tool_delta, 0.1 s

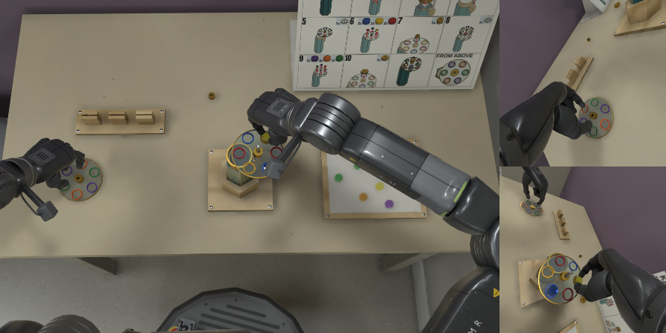R 37 899 351, 1 100 0, -73 1 68, 4, tips 16 33 124, 16 60 125, 7 45 63, -11 43 56, -22 42 51. L -369 1040 317, -1 100 0, -56 0 -83, 17, tips 14 -24 124, 15 -70 125, 7 -43 74, -10 -41 66, -22 -39 59. Base. Camera 1091, 1 95 31, 100 -1 0

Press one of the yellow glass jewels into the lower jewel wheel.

R500500502500500500496t502513496i501487495m500500500r500500500l501499501 L500500500500500500499t500500500i500500500m500500500r500500500l500500499 B500500500
